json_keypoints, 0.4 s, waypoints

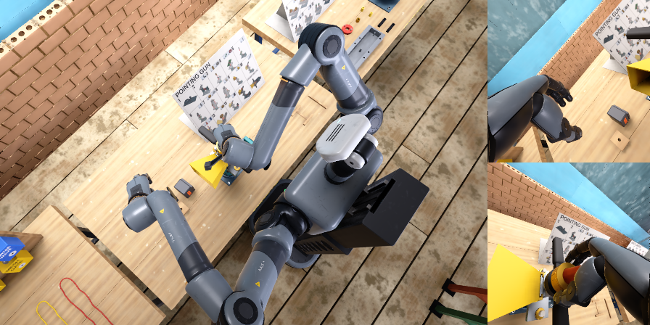R 393 94 327, 0 -1 -100, 86 -51 0, 61, tips 17 7 124, 27 85 125, 6 85 125, -13 42 58. L 471 370 333, 0 -1 -100, -94 34 0, 53, tips 16 -12 124, 27 -81 125, 6 -81 125, -13 -40 66. Base. Camera 111 330 1302, 18 -23 -96, -78 -63 0
{"right": {"points": [393.3, 94.8, 446.7, 358.2, 115.0, 326.7, 428.0, 73.3, 326.8], "thumb": [16.7, 7.4, 123.7], "index": [27.0, 85.0, 124.8], "middle": [5.6, 85.5, 124.7], "ring": [-13.4, 41.6, 58.4]}, "left": {"points": [470.9, 370.9, 453.4, 436.6, 382.4, 333.4, 505.0, 357.4, 333.5], "thumb": [16.2, -11.9, 123.9], "index": [26.7, -81.0, 124.7], "middle": [5.6, -81.4, 125.1], "ring": [-13.1, -40.4, 66.5]}, "base": [0.0, 0.0, 0.000]}

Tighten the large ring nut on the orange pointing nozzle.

{"right": {"points": [391.6, 93.3, 446.7, 356.3, 81.1, 326.9, 425.6, 106.8, 326.6], "thumb": [16.7, 11.7, 123.6], "index": [27.1, 80.7, 124.8], "middle": [5.6, 80.7, 124.7], "ring": [-13.3, 40.4, 66.4]}, "left": {"points": [471.1, 369.7, 453.6, 436.7, 381.5, 333.6, 505.4, 356.4, 333.7], "thumb": [16.3, -11.4, 123.9], "index": [27.0, -80.6, 124.8], "middle": [5.6, -81.5, 125.1], "ring": [-13.2, -40.4, 65.9]}, "base": [0.1, 0.0, -0.001]}
